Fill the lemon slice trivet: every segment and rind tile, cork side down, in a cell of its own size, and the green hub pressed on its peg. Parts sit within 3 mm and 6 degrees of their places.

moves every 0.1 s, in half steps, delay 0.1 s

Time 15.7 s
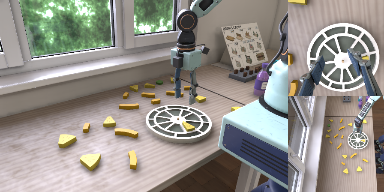C525 R539589448509599507563500422062e598460425

R503500593510468492500
R503498593510468492500
R505498591510466494500
R505500589511466494500
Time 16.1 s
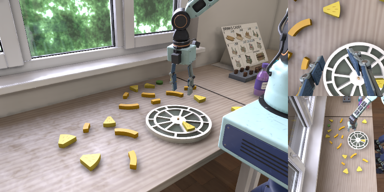C525 R540589468512598515580500440062e598467431

R506500587513466495500
R504500587513466495500
R507498591513466497500
R507498593511466496500
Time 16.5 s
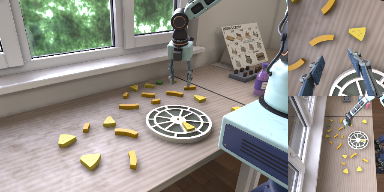C525 R541589487510596526593500463062e598473434

R507498591511466496500
R503500589513466499500
R503498589512468501500
R503498593512470501500
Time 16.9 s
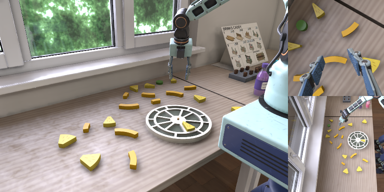C525 R542589508504594535599500488062e600480438

R501498590512474501500
R501500590510474500500
R504510587510476502500
R505524581510480502500
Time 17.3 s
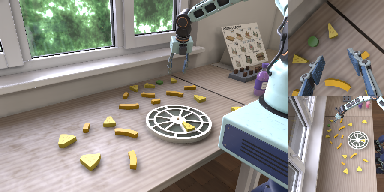C525 R543589528496591541600500508062e601489442

R501536564508486502500
R496542546506490501500
R495540532504494501500
R493532521
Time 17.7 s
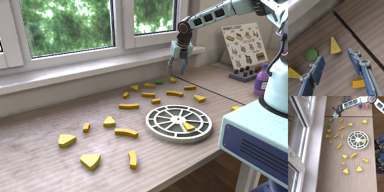C525 R544597540491589544598500519062e599502446

R496518509
hold
R500500500
hold
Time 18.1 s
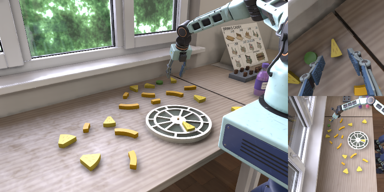C525 R543600542491589545598501519062e597507447

R498504502
R497514505
R496528509
R496534511
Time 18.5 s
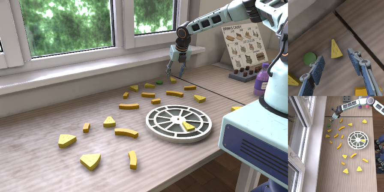C525 R543602543491589545598501519062e596508447

R497528512
R498516508
hold
hold
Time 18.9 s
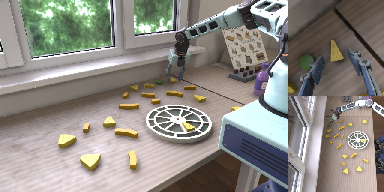C525 R542607545491589544598501519062e593513448

R502500500500500500466
R502500500
hold
hold
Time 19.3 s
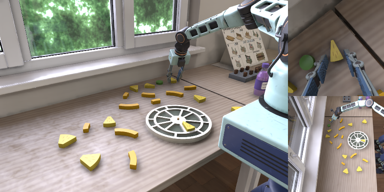C525 R542607545491589544598501519036e593513448

hold
hold
R500500500500500500495
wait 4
R502482492
R504464482500498500500
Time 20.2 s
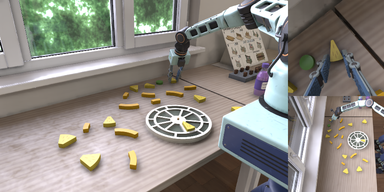C525 R542606545491589545598501519032e594512448

R505450468500486500500
R505450456500474500500
R507462446498468502500
R507480440498464502500
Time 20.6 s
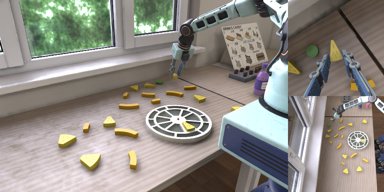C525 R544597537485589544595500532032e602503445

R504490442498462500500
R504494444498462500500
R503498447498460500500e545494481
R501502449500460502500e534488483
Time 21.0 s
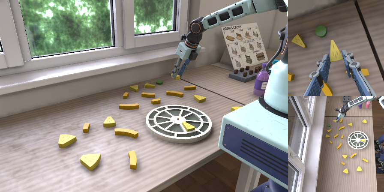C525 R545594525474589538582500557032e615499440

R500502451498462502500
R502500451498462500500e532500484
R502500453498462500500e526498485
R501500457500462500500
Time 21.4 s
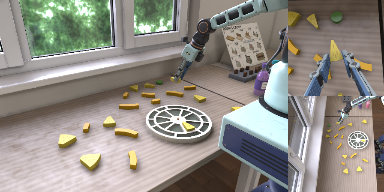C525 R545594514464589528562500578032e622498437

R501500459500462500500e521504490
R501502459498462500500e514500493
R501502457498462500500e511500494
R501502459500462500500e511502494
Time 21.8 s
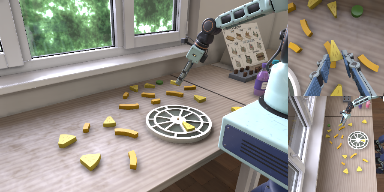C525 R546595505458589517538500593032e627498434

R501500459500462500500e505496495
R501500459498462500500
R501500459498462500500e504504499
R500500461500462500500e498496500
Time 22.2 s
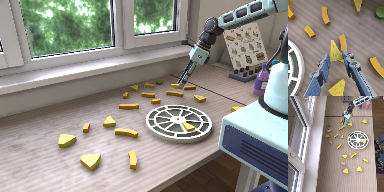C525 R546595496455589504510500600032e629498433

R499500459500462500500
R499500457498462500500e498498502
R499500457498462500500e491488504
R497500456500462500500
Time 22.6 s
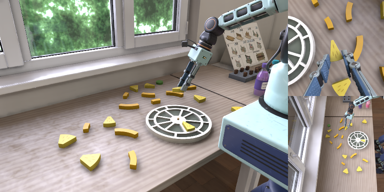C525 R546594487455589491481500598032e629497433

R498500453500462500500
R502500453500462500500
R500500453498462500500e487488503
R498500451498462500500
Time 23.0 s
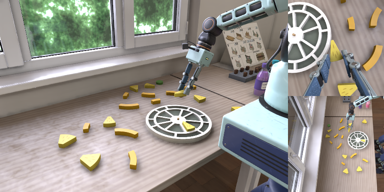C525 R546595477460589479453500588032e629497433

R499500449500464500500
R498500442500464500500e496494501
R499502436500464500500
R500506434498464500500
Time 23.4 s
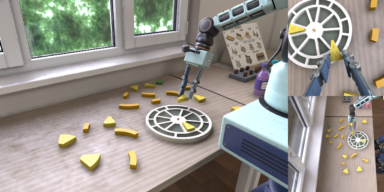C525 R545595465468589469430500572032e627495433

R499518447498472500500
R498532463500482500500
R498534481500490500500
R497528493
